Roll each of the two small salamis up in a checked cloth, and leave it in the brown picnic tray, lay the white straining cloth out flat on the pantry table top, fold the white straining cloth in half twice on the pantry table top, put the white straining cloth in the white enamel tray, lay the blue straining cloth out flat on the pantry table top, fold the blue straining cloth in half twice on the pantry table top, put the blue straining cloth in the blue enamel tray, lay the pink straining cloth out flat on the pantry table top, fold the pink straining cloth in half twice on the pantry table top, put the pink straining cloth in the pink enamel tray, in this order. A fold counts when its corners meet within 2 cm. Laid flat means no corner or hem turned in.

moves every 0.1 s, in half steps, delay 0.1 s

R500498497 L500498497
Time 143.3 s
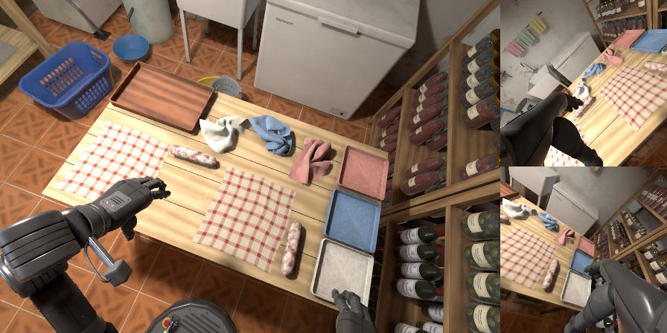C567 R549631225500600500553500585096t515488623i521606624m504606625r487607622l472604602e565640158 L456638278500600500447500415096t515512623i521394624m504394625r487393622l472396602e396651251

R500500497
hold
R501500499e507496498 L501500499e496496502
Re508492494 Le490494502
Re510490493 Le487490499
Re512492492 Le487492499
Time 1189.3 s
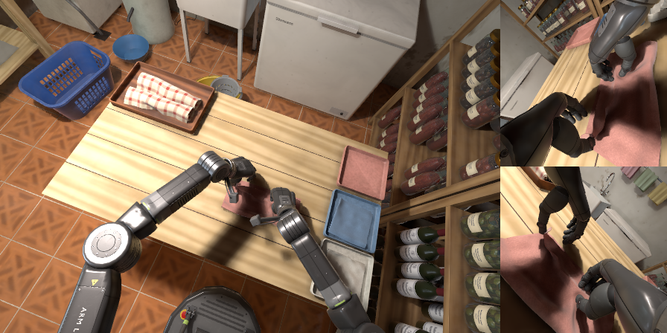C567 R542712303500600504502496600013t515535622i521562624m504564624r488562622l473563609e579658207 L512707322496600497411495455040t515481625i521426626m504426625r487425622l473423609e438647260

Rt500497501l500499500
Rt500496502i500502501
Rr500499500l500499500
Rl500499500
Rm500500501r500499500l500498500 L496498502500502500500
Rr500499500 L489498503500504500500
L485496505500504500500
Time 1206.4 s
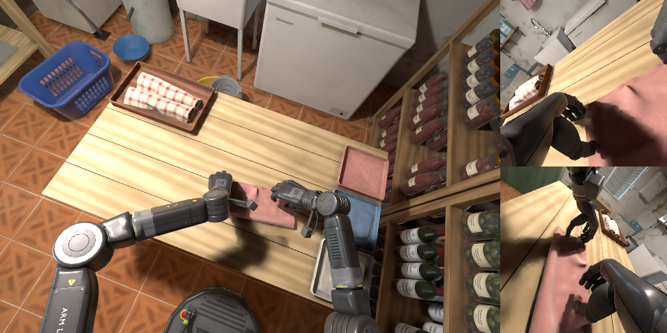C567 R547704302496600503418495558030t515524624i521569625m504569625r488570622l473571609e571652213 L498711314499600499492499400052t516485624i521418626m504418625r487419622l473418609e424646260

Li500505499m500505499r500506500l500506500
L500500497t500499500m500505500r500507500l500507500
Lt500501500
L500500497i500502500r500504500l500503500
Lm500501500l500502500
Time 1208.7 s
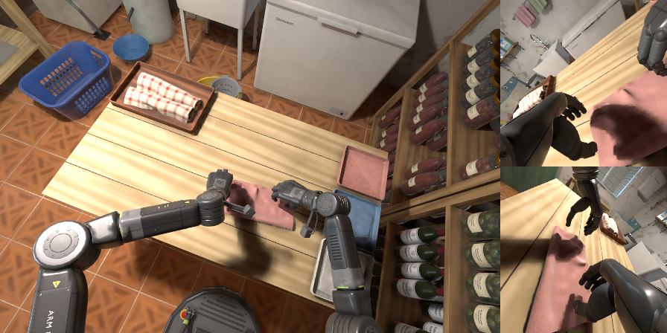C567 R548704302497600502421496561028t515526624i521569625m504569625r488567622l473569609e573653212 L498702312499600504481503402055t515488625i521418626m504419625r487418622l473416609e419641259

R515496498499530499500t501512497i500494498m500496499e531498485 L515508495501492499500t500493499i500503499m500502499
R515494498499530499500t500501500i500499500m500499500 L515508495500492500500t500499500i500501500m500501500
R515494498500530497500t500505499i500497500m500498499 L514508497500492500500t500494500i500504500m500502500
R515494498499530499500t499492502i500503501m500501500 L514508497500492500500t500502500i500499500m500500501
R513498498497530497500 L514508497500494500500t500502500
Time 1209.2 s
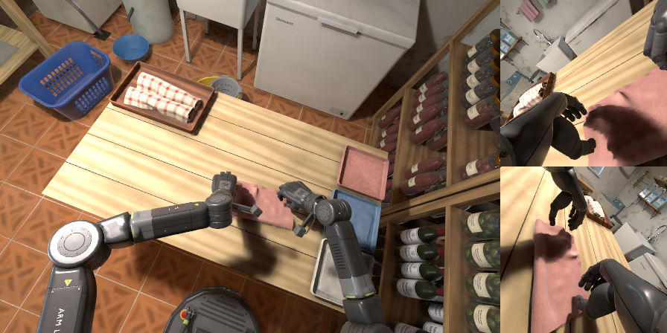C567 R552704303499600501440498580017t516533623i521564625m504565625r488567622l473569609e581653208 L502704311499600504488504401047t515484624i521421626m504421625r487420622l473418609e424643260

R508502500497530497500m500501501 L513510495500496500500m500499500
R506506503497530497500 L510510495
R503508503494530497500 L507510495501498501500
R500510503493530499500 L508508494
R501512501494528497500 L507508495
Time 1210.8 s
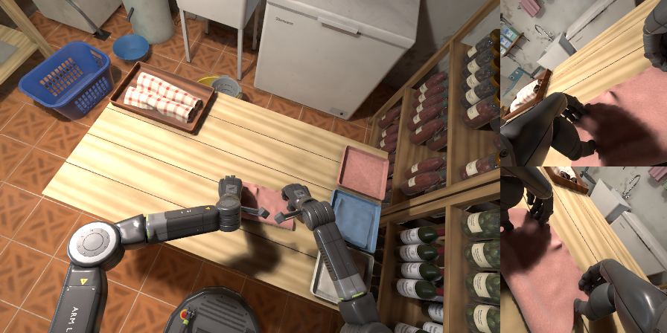C567 R554711304502600493481507598024t515527624i521566625m504566625r488567622l473569609e580653208 L506711310498600504492504400050t514486624i521420625m504421625r487420622l473418609e430646260

R510498498
R514498497 Lt502500501
R514498497m501501500
R514498497 Lt503499501
R513498498
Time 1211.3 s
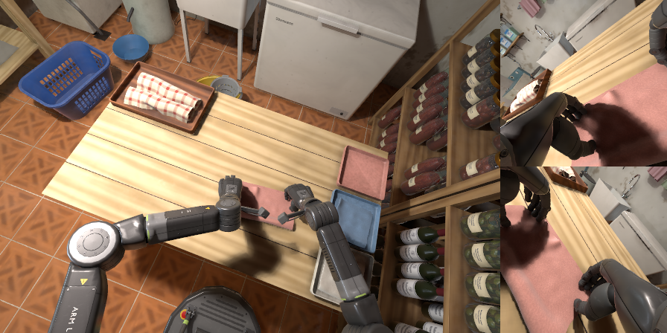C567 R557711304502600493481507598024t515527624i521566625m504566625r488567622l473569609e580653208 L506711310498600504492504400050t514486625i521420625m504421625r487420622l473418609e430646260

R510498498
R506498497
Rm499500500
hold
Lt503500500
hold
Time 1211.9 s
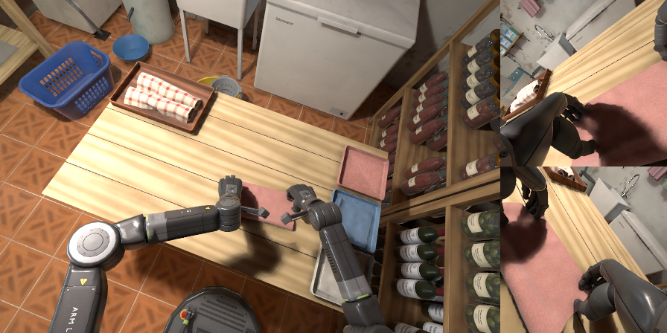C567 R559711304502600493481507598024t515527624i521566625m504567625r488567622l473569609e581653207 L506711310498600504492503400050t515486625i521420625m504421625r487420622l473418609e430646260

Lt504499499
R501496499t500497500i500503500m500503500r500503500l500503500 L500502497
R500486497 L500494497
R498476496m500504500 L500486497501502501500
R495468493501494501500m500501500 L501476496t501500500
R493470490501488501500 L500474494500502503500t498500500
R487478491503478503500m500499500e506490500 L500480494t497501500
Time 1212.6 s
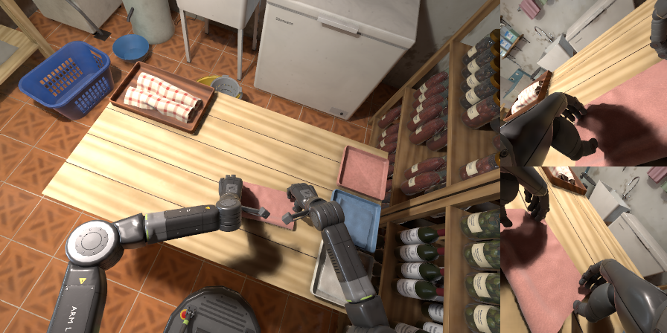C567 R558706303501600494478506597030t515524624i521569625m504570625r488570622l473572609e583652207 L506708310498600504491504400050t518485624i521420625m504421625r487420622l473418609e430645260

R483488492503472503500 L498488496
R481492494504468501500 L500492497
R480494492504468501500 L500492497
R480494492504468504500 L498492496
R481494494504466504500 L498492496
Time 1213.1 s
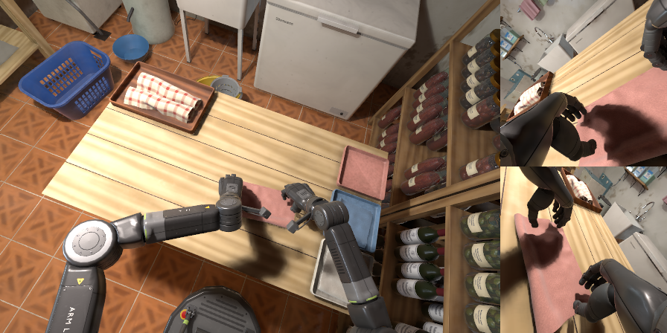C567 R554704302501600497455503589030t515524624i521569625m504569625r488570622l473572609e583651206 L506706309497600504491503400050t515486624i521420625m504421625r487420622l473418609e430643260

R480494492503466503500 L498492496
R481494491503468503500 L498492496
R480492492504468504500 L497492494
R480494492504468504500 L497492494
R480492492504466501500 L498492496
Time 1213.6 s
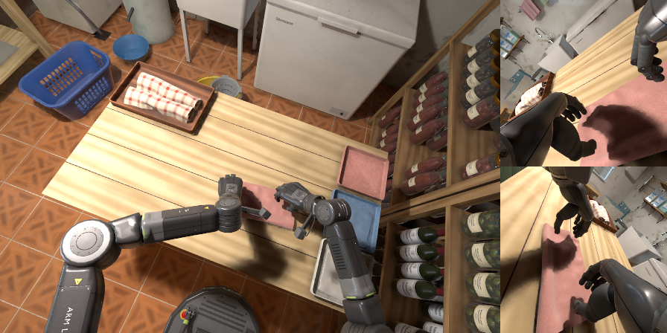C567 R549703301498600501431498572030t515524624i521569625m504569625r488570622l473572609e580653208 L505704309497600504491503400050t515486624i521420625m504421625r487420622l473418609e429643260

R483494492504468501500 L498492496
R486494495503474503500 L498494496
R491494495501484501500
R494494495501492501500 L500496497
R498496496
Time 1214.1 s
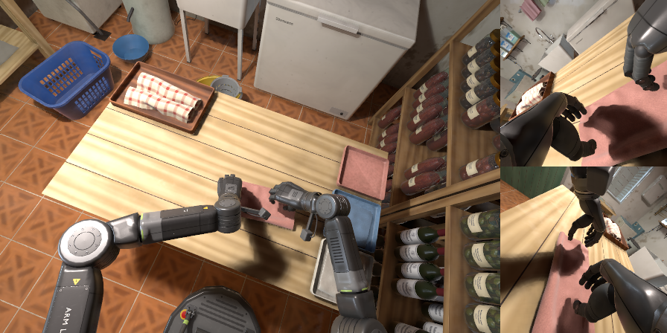C567 R545702300497600503417496555030t515524624i521569625m504569625r488570622l473572609e575653211 L505704308497600504491503400050t515486624i521420625m504421625r487420622l473418609e428642260

hold
hold
R500504497 L501504499
R500514497 L501510499501498499500
R500524497 L503518497
R500528497 L503522497500498497500
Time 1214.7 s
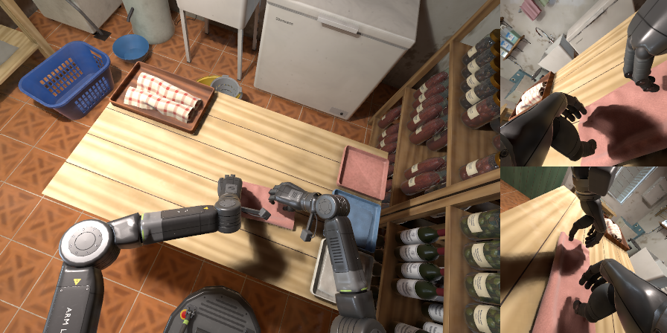C567 R545703300496600503416495555030t515524624i521569625m504569625r488570622l473572609e575653211 L505704308497600504491504400050t515486624i521420625m504421625r487420622l473418609e429643260

R500530497 L503526497500498497500e508508500
R500528497 L501524499e508508500
R501522496 L501516499
R501514496500498500500 L500512500
hold
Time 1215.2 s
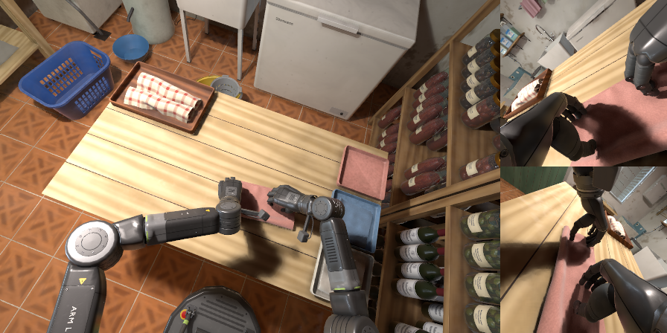C567 R545711300496600503416495555030t515524624i521569625m504569625r488570622l473572609e572656211 L506711308498600504493504400050t515486624i521420625m504421625r487420622l473418609e430646260

R500504497 Lt500499501
hold
hold
hold
R501504490501508499500 L501504499500506500500
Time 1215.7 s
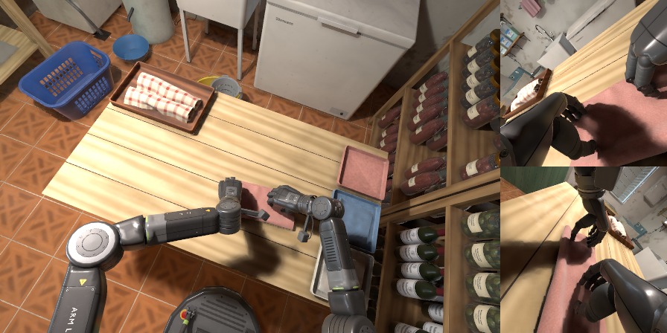C567 R545711300496600503416495554030t515525624i521569625m504569625r488570622l473572609e571656212 L506711309499600504493504400051t515486625i521420625m504421625r487420622l473418609e430646260

R498504482500514500500 L503504500500514500500t500499500
R496504469500522500500t501499500e562516462 L504504501500522500500
R494504465500526500500t502498501 L504504501501526501500t500498500
R493504461499528501500t503498501 L504504501501528501500
R491504462499528501500t503497501 L506504500500528500500t500497500
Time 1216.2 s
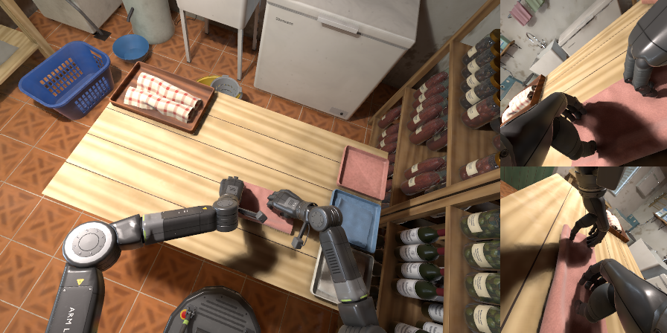C567 R545711295498600504424496565028t513526624i521569625m504569625r488570622l473572609e582659205 L507711309499600503479503402052t515487625i521420625m504421625r487420622l473418609e428645260

R490504461499530501500t503497501 L506504503501528499500
R489504462499530501500 L507504504501530499500t500496500
R489504462499528501500t503497501 L509504502500530500500
R489504465501528501500t503497501 L510504501500528500500t501496499
R487504467501528501500 L511502500501528499500t501496499e499492501
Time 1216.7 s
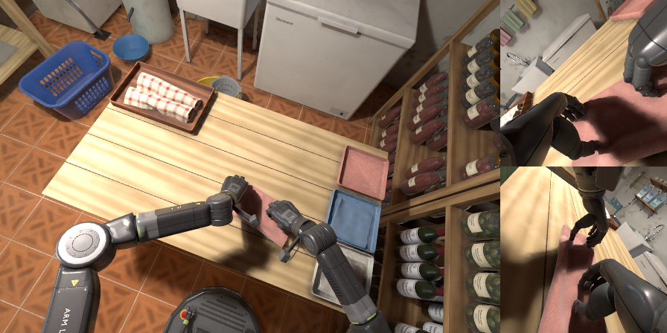C567 R542711287498600504443496582029t515525625i521569625m504569625r488570622l473572609e592659197 L510711310500600503455503411051t515487625i521420625m504421625r487420622l473418609e426645260

R486504465499528501500t502496500 L511502500501528499500e501494501
R486506465497530500500 L514502499500530500500
R486506465499530499500 L515502498500530500500
R486506468500530500500 L515502495501528499500
R485504469500530500500t501497501 L517502494501528499500t501499501i500501500
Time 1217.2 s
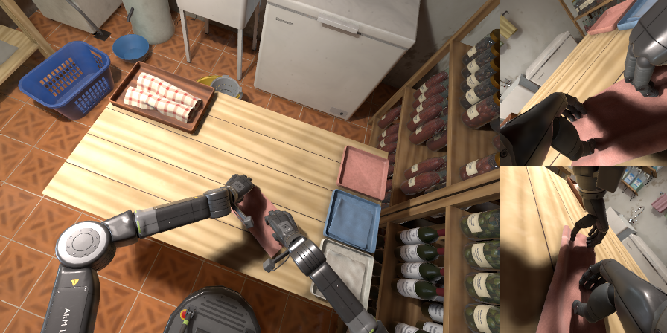C567 R539711280499600504465496593030t516524624i521569625m504569625r488570622l473572609e596661192 L513711310500600503434502424049t515485624i521420625m504421625r487420622l473418609e426644260

R485504469499528501500t500498500i500501500r500499500l500498500 L520502494500528500500
R482506470499528501500t500504500i500498500m500499500r500495500l500495500 L520502494500530500500
R483506471500530500500t500509498i500496499m500497499 L519502491500530500500t502498500
R482504472500530500500e489514503 L519504491500530497500
R481502474500530500500t501503500r500497500l500497500 L521504489500528497500
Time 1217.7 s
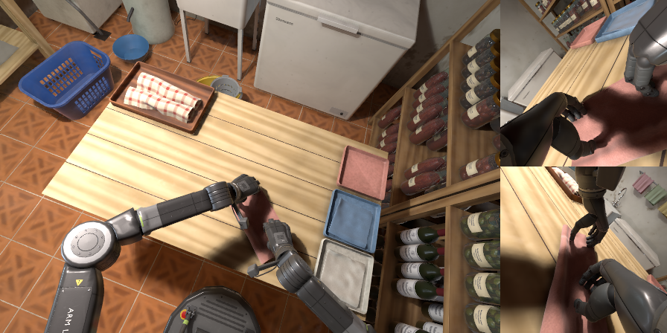C567 R536711274499600504486495599026t514527624i521569625m504569625r488567622l473569609e595665190 L517711309500600503419502441050t514486625i521421625m504421625r487420622l473418609e429644260

R481500474500528500500t501498501i500500501 L519504491500528500500t502498500
R481500474500528500500t500496502m500500501 L522504488500530500500t503497500
R482500478500528500500m500499501r500499500l500499500 L522504485500530500500
R482502478500528500500r500498500l500498500 L522504482499528499500i500499500
R479502478500528500500i500499500m500498500 L522504482499528499500
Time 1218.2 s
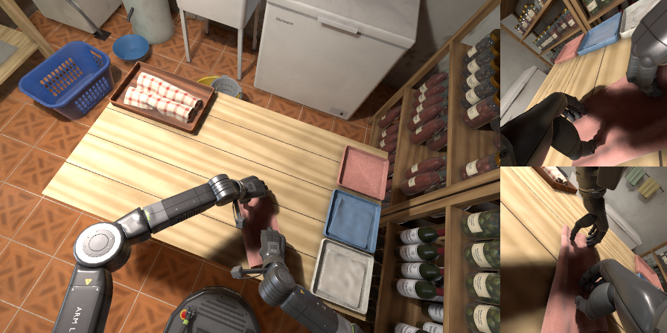C567 R531711267501600505514495599019t515532623i521566625m504567625r488563622l473565609e591669192 L523711307501600502406501466050t515486624i521421625m504421625r487420622l473418609e434648260

R479502478499530499500r500498500l499498500 L522504482499530499500
R479502481499530499500r500498500 L522504479500530500500
R479502481500528500500i500499500m500499500l500498500 L522504479500530500500
R482504481500528500500e468512517 L520504478499528499500t501498500
R481504482500528500500 L522504476499528499500e531506496
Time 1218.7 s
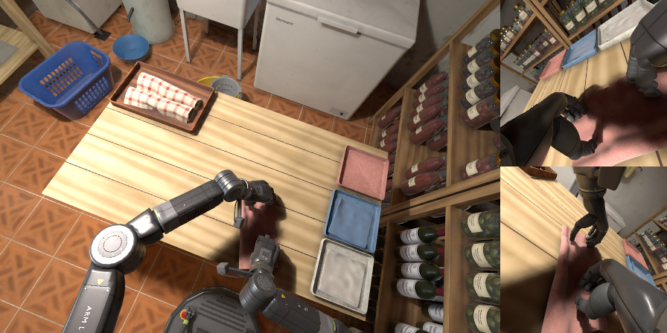C567 R526711263502600505539495592018t514532623i521565625m504565625r488560622l472562609e583673196 L528711303501600501401501490050t516486624i521420625m504421625r487420622l473418609e441651259

R481502485499528499500 L523506475499528499500
R481502485499528499500 L523506475500530500500
R481502485500528500500 L522506474500528500500
R485502486500522500500r500499500 L518506478499522499500
R490502491500516500500 L512506484499516499500
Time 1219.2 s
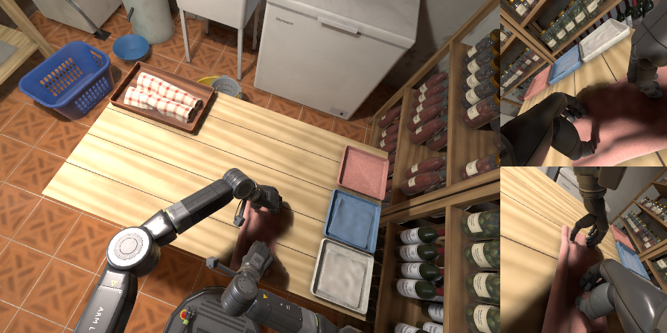C567 R522711260503600504560495580017t514533623i521565625m504564625r488560622l473561609e574677200 L533711298501600500401501514050t515486624i521421625m504421625r487420622l473418609e449652258

L507506490i500500501
L502506491
hold
R500502497 Lt501497501
hold
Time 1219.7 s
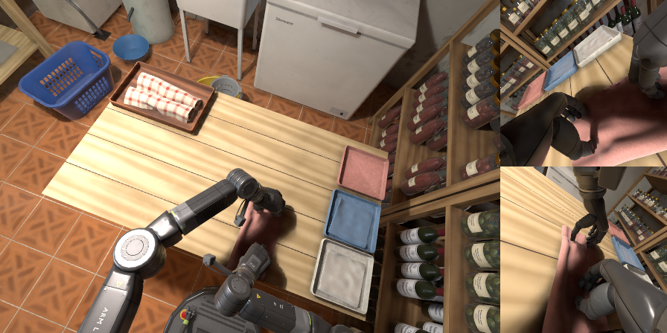C567 R520711259503600504566495575017t514532623i521565625m504564625r488559622l473561609e571678200 L535711296502600500402502521050t515486624i521421626m504421625r487420622l473418609e451652257

Li500499499
Lt501497500
R501502496
R497502486 L495506487
R493504478 L491506478t501497499
R489504471 L487506469
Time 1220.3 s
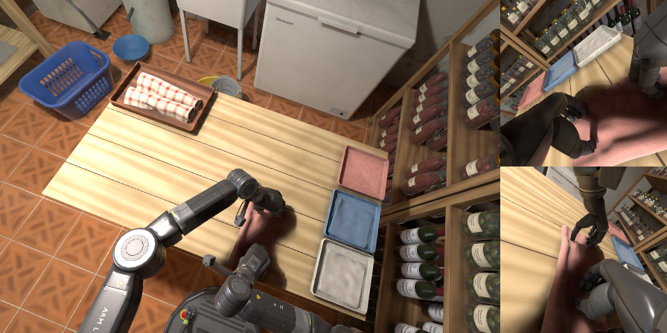C567 R520711258503600504566495575017t515532623i521565625m504564625r488559622l473561609e571678200 L535711295501600500402501521049t514485625i521420625m504421625r487420622l473418609e451652257

R490504469 L487506469
R493502478 L492506479t503501500
hold
Lt503503500
Lt503503501i501501501
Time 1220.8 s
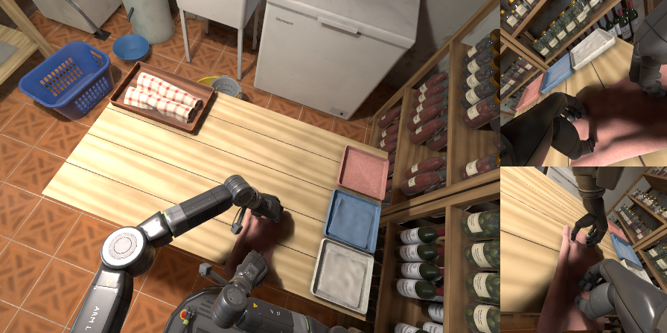C567 R518711253503600504566495575016t516533623i521565625m504564625r488559622l473561609e571680199 L533711291502600500402502521047t514483624i521420625m504421625r487420622l473418609e445653258

Lt503504501
R501496496499496499500t499496501i500501500m500501500r500502500l499501500 L497496494500498500500t501501501r500504500l500504500
R504482496500492497500t499491501i500505500m500505500r500508500l499508501e512484505 L494480495499494499500t501494500i500503500m500502500r500506500l500506500
R508466494504486496500t499487501i500510500m500510500r500513500l499514501e523478505 L490462493500486497500t500488499i499506499m500503500
R512458490507482495500t500488500i500510500m500511500r500510500l500514500e530476500 L483452489501480493500t500484497i499508498m500505499r500504500l500503500e445470509
R512466484510480495500r500511500l501510499e534482493 L474460481501476490500t499504500i500500499m500501500r500498500l500498500
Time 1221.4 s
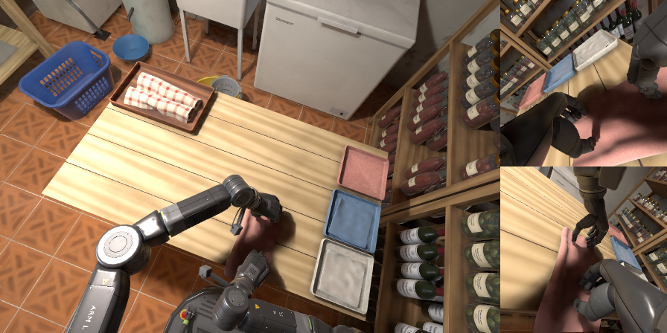C567 R519708253504600505562494578029t515525624i521569625m504569625r488566622l472569610e573677200 L532708290502600500401502516041t516479624i521424626m504422625r487425622l473423609e441651259

R515476481513480495500 L466472474502472489500i500497500
R518486481514480494500 L461482469502470489500
R518488481514480494500l500501500 L460484466502470489500
R518488481514480494500 L460484466501470487500
R518488481514478494500 L460486466502470486500
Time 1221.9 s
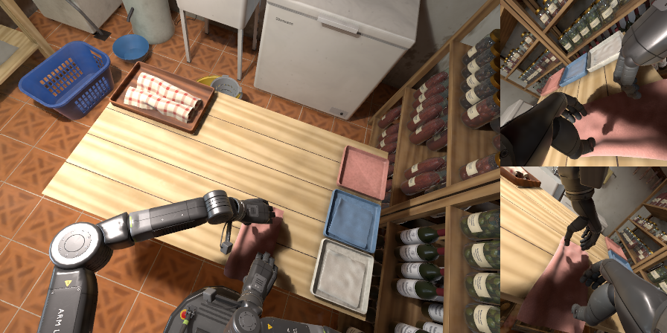C567 R523702249507598516546482587044t515517624i521576625m504576625r488577622l473579609e583674196 L524701284511599504401512492044t515482624i521424625m504423625r487423622l473422609e421645259

R519488479514478494500 L460488466502470486500
R519490479513480495500 L462488465501472487500
R519490479513480495500 L462486465502472489500
R518490481514480494500 L462486465502470489500
R515492481515480495500e540482466 L463490463504472487500
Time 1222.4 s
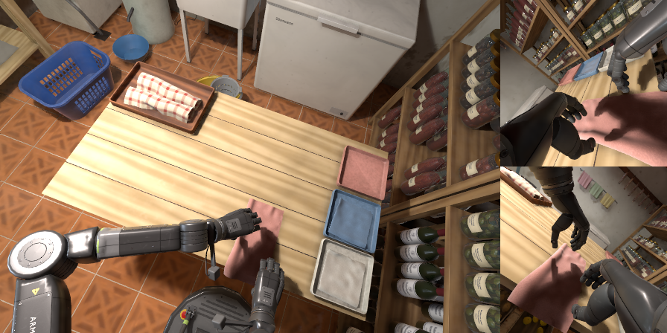C567 R528700245508595529528470591044t515517624i521576625m504576625r488577622l473579609e593671188 L514698276521597510408523468044t515483624i521424625m504423625r487423622l473422609e404646254

R513496482518482495500 L467496459506474484500
R511498480522484496500 L473502453511476483500
R503502479524486498500 L478506447513480480500e467552462
R501506479525486499500 L479508443516482480500
R501508479527486498500 L481510441516482480500
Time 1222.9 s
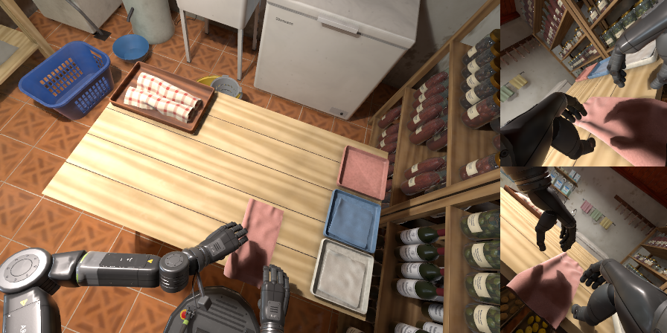C567 R530699241506588547513453587044t515517624i521576625m504576625r488577622l473579609e602669178 L506697266532592523422539451044t515483624i521424625m504423625r487423622l473422609e393658245

R501508479527486498500 L482512443516482480500
R502508480525486499500 L484512444516482480500
R501510482525488499500e514504461 L484512447518482478500
R498512482525490499500 L485516451518486478500
R492518479525492499500 L487522458520492478500
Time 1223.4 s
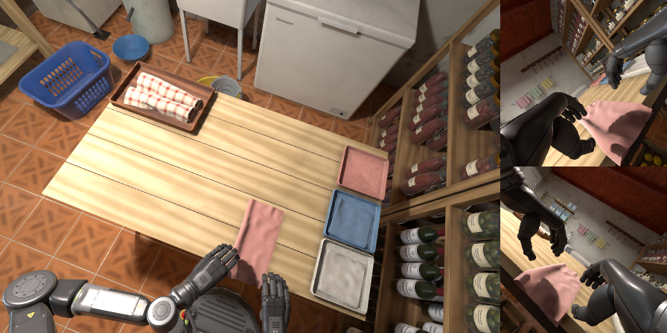C567 R530700237501575566502434575044t515517624i521576625m504576625r488577622l473579609e606671167 L502699252543580541440559447044t515483624i521424625m504423625r487423622l473422609e388674232

R489522479527494500500 L489528465523496478500
R486526479528496499500 L492530468523500478500e488532451
R486528479528498502500 L493530469523500478500e493526458
R488528481528498502500 L492528471523500478500e499524463
R488526481527498500500 L493530469523500478500
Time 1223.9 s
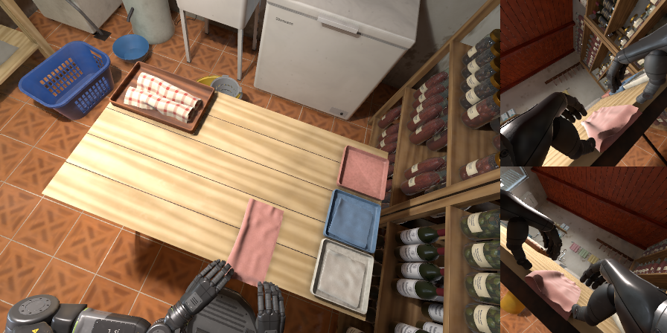C567 R527705232498557582498418557044t515517624i521576625m504576625r488577622l473579609e604678161 L499705243555561556456579458044t515483624i521424625m504423625r487423622l473422609e384684219

R487530485527498500500 L496534475523502478500
R488538492528498502500 L501540482525502476500
R490540499526498502500 L507540490519502479500
R493532505518498501500e474524514 L510532498514500485500
R496520507511500500500 L509520502508500491500
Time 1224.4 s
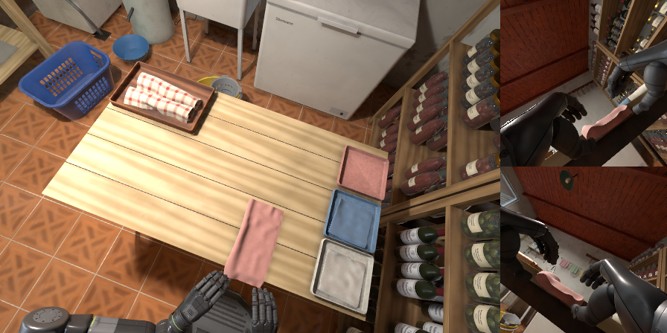C567 R524713229496536593498407536044t515517624i521576625m504576625r488577622l473579609e597687160 L499713238566537566473593475044t515483624i521424625m504423625r487423622l473422609e388691212

R497510506506500500500 L504510501
R500502503 L501502501
hold
hold
hold
hold
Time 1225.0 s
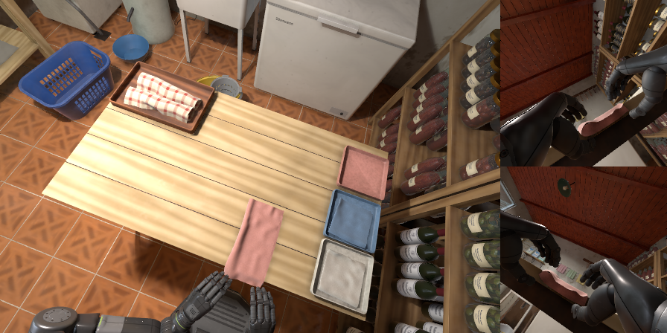C567 R523716230495530595498405530044t515517624i521576625m504576625r488577622l473579609e595689162 L500716238567532567476595479044t515483624i521424625m504423625r487423622l473422609e390693212

R502500504 L502500504
L500500506
hold
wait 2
R505504507 L505502507
R508506512 L506506514
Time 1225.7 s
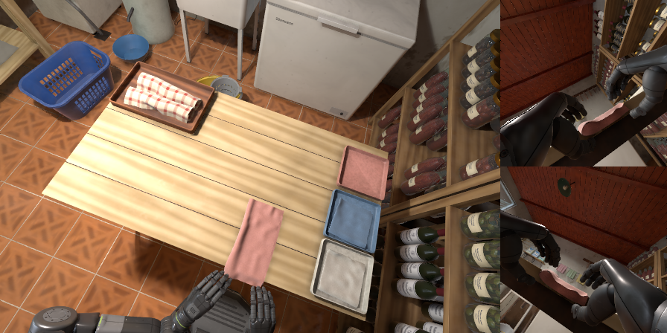C567 R523716230495530595498405530044t515517624i521576625m504576625r488577622l473579609e595689162 L500716238567532567476595479044t515483624i521424625m504423625r487423622l473422609e390693212

R511504521 L509504522
R511502526 L509502525
R513500531 L511500526
R513496531 L511498526
R509492525 L511492521
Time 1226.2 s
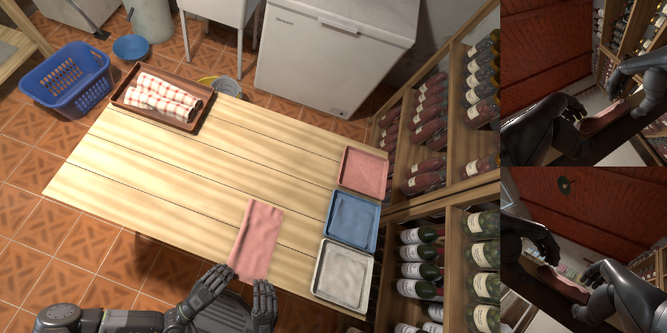C567 R526717236495530595498405530044t515517624i521576625m504576625r488577622l473579609e595688163 L502717244567532567476595479044t515483624i521424625m504423625r487423622l473422609e392694214

R508486518 L508484515
R505476510 L505476507
R503470503e512486505 L500472503
R500474500e509488505 L500474500
R499480499t500503500 L500482500
